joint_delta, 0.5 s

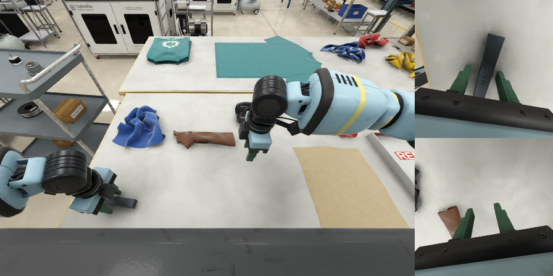R joints 105 36 -91 110 84 -87 -14, 442 -131 933, 0 1 -100, -100 2 0, 40. L joints 93 71 -102 133 66 -74 -31, 317 299 838, 0 0 -100, 99 -13 0, 48. Torso joints 453. Base. Head 0 52. Camera 161 0 1361, 62 0 -79, 0 -100 0

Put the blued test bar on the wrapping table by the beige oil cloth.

L500498500500500499502452 B500500500 E500500
